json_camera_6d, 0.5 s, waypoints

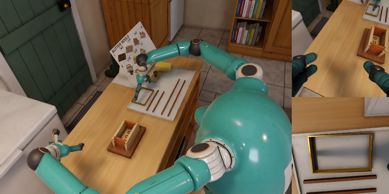R -22 -43 1445, -1 68 73, 42 -66 62, 126, tips 0 -88 137, 12 87 139, -12 86 139. L -318 202 977, 10 1 100, 100 0 -10, 81, tips 0 49 145, 12 -49 147, -12 -49 147. Base. Camera 1855, -7 -72 -69
{"right": {"position": [-0.022, -0.043, 1.445], "rotation": [-0.906, -0.317, 0.280, 0.423, -0.658, 0.622], "gripper": 0.126, "thumb": [0.000, -0.088, 0.137], "index": [0.012, 0.087, 0.139], "middle": [-0.012, 0.086, 0.139]}, "left": {"position": [-0.318, 0.202, 0.977], "rotation": [-0.003, -1.000, 0.014, 0.995, -0.005, -0.097], "gripper": 0.081, "thumb": [0.000, 0.049, 0.145], "index": [0.012, -0.049, 0.147], "middle": [-0.012, -0.049, 0.147]}, "base": [0.000, 0.000, 0.000]}

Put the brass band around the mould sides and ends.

{"right": {"position": [-0.020, -0.046, 1.448], "rotation": [-0.900, -0.257, 0.353, 0.431, -0.652, 0.624], "gripper": 0.126, "thumb": [0.000, -0.087, 0.138], "index": [0.012, 0.087, 0.138], "middle": [-0.012, 0.087, 0.139]}, "left": {"position": [-0.318, 0.202, 0.977], "rotation": [-0.003, -1.000, 0.013, 0.995, -0.005, -0.098], "gripper": 0.081, "thumb": [0.000, 0.049, 0.145], "index": [0.012, -0.049, 0.147], "middle": [-0.012, -0.048, 0.147]}, "base": [0.000, 0.000, 0.000]}
